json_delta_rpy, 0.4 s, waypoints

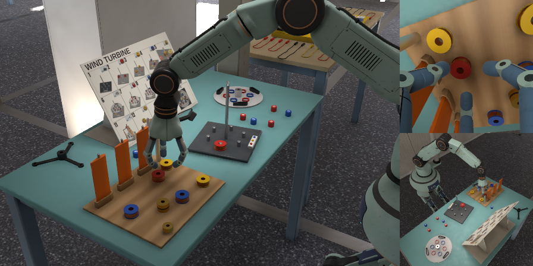R 562 201 75, 8 0 -100, -64 77 -5, 48, tips 0 -32 147, 28 16 146, -27 16 147. Base. Camera -2 970 713, 44 -75 -50, -86 -50 0

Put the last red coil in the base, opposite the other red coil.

{"arm": {"position": {"x": 20.0, "y": 10.5, "z": -28.5}, "rotation": {"roll": 0.0, "pitch": 0.0, "yaw": 1.3}, "grip": 0.33, "thumb": {"thumb_x": 0.0, "thumb_y": 0.1, "thumb_z": 0.0}, "index": {"index_x": -0.2, "index_y": -0.2, "index_z": -0.1}, "middle": {"middle_x": 0.1, "middle_y": -0.1, "middle_z": 0.1}}}
